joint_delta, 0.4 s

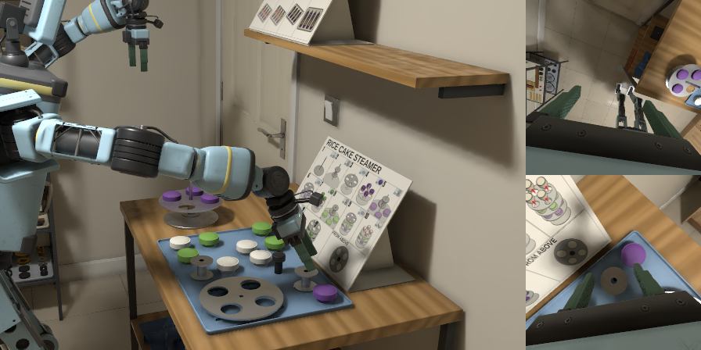R joints 114 63 -122 66 -98 48 46, 580 -627 83, 40 -28 -87, -58 -82 0, 69. L joints 134 45 -88 81 -72 115 -140, 481 310 403, 0 0 -100, 0 -100 0, 110. Torso joints 486. Base. Camera -163 -1718 725, 46 83 -32, 88 -48 2

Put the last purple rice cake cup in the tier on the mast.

R435448520339551497501500 B500500500
